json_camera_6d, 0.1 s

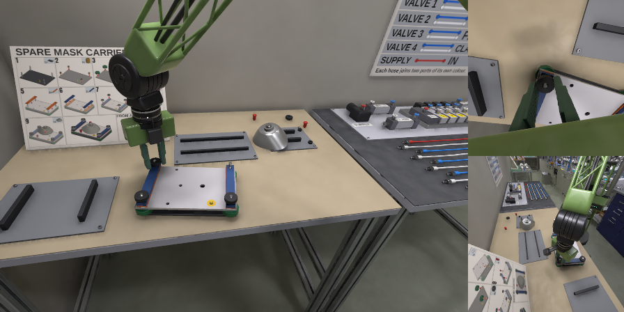R -208 25 634, -5 81 58, 82 -30 49, 29. Base. Camera 446, 6 -81 -58
{"arm": {"position": [-0.208, 0.025, 0.634], "rotation": [-0.572, -0.499, 0.651, 0.819, -0.295, 0.492], "gripper": 0.029}, "base": [0.000, 0.000, 0.000]}

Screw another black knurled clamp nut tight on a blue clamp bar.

{"arm": {"position": [-0.210, 0.024, 0.635], "rotation": [-0.257, -0.577, 0.776, 0.965, -0.105, 0.241], "gripper": 0.000}, "base": [0.000, 0.000, 0.000]}
